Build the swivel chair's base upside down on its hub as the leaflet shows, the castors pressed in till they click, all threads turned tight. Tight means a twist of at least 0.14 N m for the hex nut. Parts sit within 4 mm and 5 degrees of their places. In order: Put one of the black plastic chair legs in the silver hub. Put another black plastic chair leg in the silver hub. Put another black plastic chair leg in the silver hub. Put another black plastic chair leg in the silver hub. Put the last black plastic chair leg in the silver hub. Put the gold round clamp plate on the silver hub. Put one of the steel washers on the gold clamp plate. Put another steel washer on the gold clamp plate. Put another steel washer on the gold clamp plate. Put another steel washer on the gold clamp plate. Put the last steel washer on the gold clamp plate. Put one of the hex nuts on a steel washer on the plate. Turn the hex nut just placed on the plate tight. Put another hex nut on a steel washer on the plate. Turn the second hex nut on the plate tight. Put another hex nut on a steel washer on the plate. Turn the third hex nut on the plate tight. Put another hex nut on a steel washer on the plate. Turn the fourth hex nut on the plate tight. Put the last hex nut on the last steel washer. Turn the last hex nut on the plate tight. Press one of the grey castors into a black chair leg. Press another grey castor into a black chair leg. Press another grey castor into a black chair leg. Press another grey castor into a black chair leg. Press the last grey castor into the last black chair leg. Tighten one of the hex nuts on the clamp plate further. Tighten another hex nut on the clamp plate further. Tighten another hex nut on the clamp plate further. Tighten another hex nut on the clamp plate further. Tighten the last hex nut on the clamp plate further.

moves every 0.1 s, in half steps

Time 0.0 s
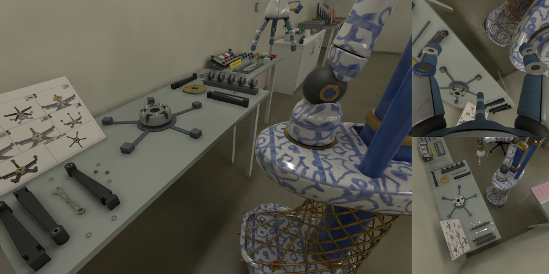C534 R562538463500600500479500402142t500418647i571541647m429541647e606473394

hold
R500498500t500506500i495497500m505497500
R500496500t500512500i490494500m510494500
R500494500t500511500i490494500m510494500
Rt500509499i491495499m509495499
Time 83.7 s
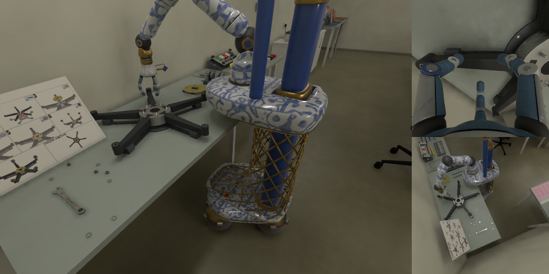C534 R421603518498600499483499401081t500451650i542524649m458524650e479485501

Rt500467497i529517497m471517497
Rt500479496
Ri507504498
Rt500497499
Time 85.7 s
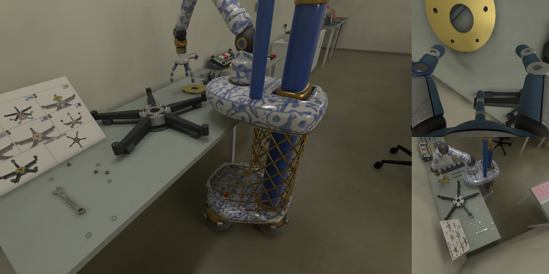C534 R461601564499600499483499401136t500424647i566538647m434538647e500477526

R569522581502500499500
R560532570
R543546550
R526550530
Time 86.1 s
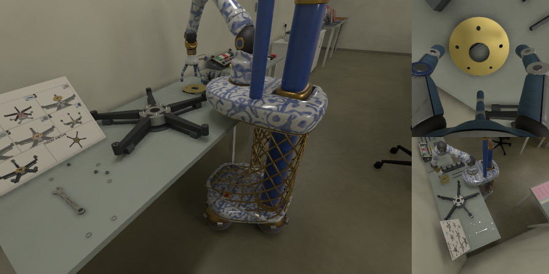C534 R475608581500600499483499401136t500424647i566538647m434538647e504483537

R512544514
R502530503
hold
hold
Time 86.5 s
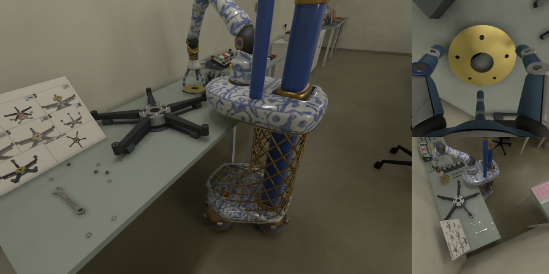C534 R477615583500600500483499401136t500424647i566538647m434538647e503487541

R502500499
hold
R499506498
R495516493
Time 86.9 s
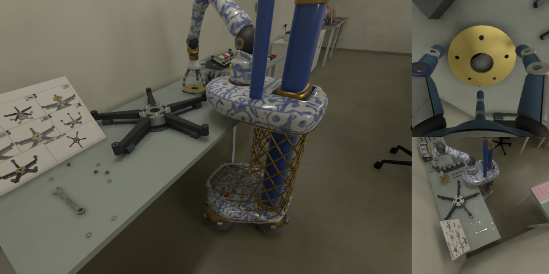C534 R477615582500600500483500401136t500424647i566538647m434538647e503487541

R494526492
R495528493
R498522497
hold
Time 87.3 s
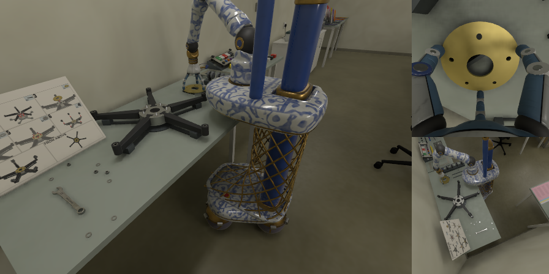C534 R476621581500600500483500401136t500424647i566538647m434538647e501490542

hold
hold
hold
R500502500
R500504500
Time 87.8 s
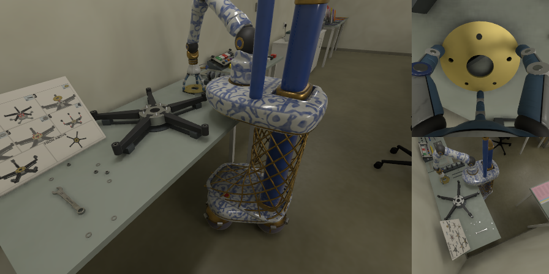C534 R476621581500600500483500401137t500424647i566538647m434538647e501491542

R500508500
R500510500
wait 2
Rt500507500i496498500m504498500
hold
Ri495498500m504497500
R502508499i494497501m505496501
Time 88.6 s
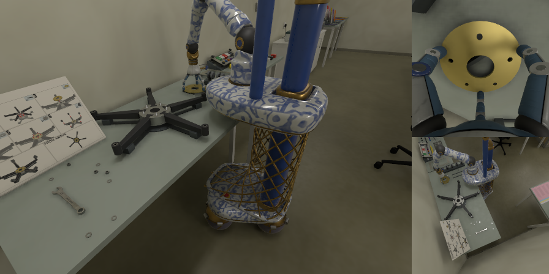C534 R476622581500600500483500401133t500427646i566538645m435538646e501491543

Ri493496501m506496501
Ri493496501m507496501
Rt500499501i493496501
R500508500i493496501m507496501
Ri493496501m503499501
Rt500507502i488493503m512494503
R501510502t500527502i464480501m536480501
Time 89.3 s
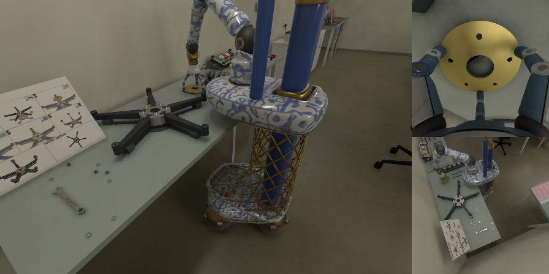C534 R476622581500600500483500401130t500427647i563536645m437536646e501491543

Rt500545499i443467491m557467491
R503508500t500552496i435463484m565462484
Rt500551495
hold
Rm566464484
hold
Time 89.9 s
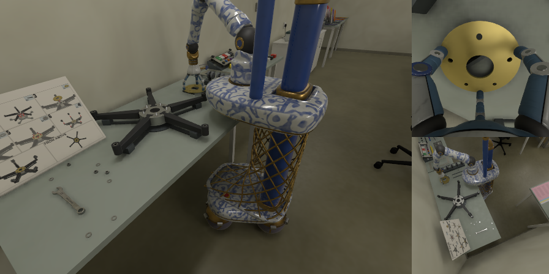C534 R476622581500600500483500401129t500428647i563536646m436536646e501491543

hold
R500486500
R499472496
R491452477500504500500
R481442452500506500500
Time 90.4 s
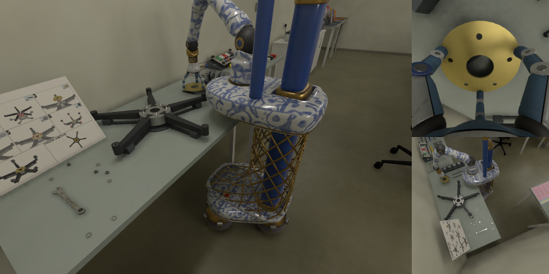C534 R476619580500600500483500402129t500428647i563536646m436536646e502487540

R469444429500508500500
R463456413500508500500
R460466406500508500500
R461472403500508500500
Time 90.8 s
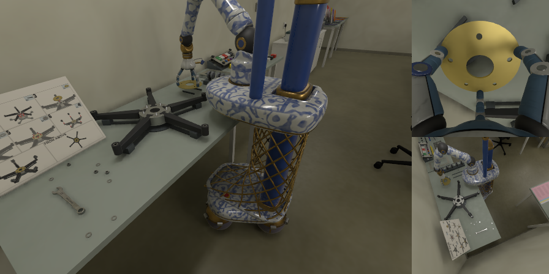C534 R468608562500600500476500403129t500428647i563536646m436536646e499478527

R461478403499510498500
R458480402497510500500e480482433
R458480402498508501500
R461480403500508500500m567465483
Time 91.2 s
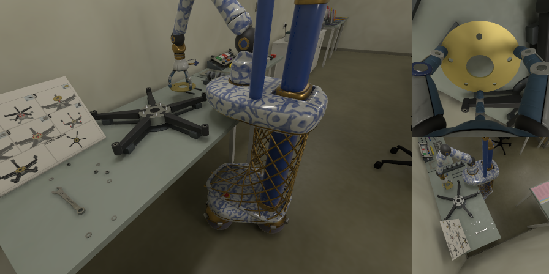C534 R459604542500600500469500405129t500428647i563536646m436536646e496473512

R462480405500508500500
R459482404498508501500
R459482404498508501500
R460482401500508500500
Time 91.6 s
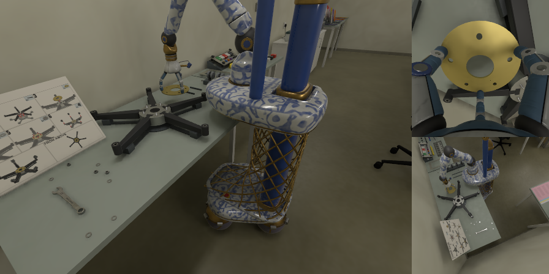C534 R451600521500600500463500407129t500428647i563536646m437536646e494471500

R458480402500508500500
R459480404498508501500
R459482404498508501500e492502444
R461486403498508501500e490506444
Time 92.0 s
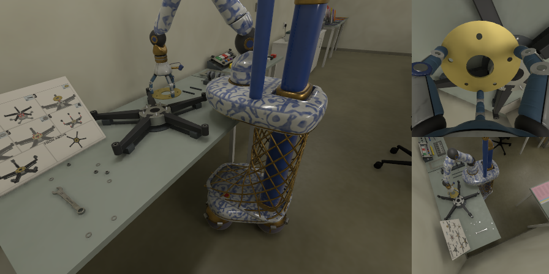C534 R442597501500600501457501410129t500428647i563536646m437536646e493471488

R460490401500508500500e487512448
R460496406500510500500e485516452
R465508419498508501500e480522458
R474520435498506501500
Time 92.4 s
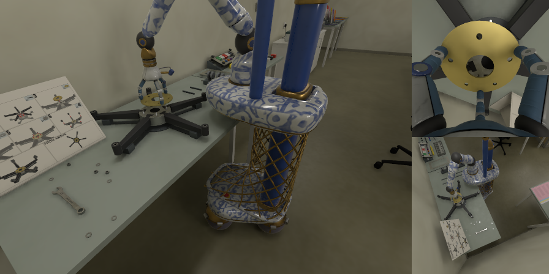C534 R434597481501600501451501413129t500428647i563536646m437536646e489474477

R485528464
R495526486
R500516500
hold
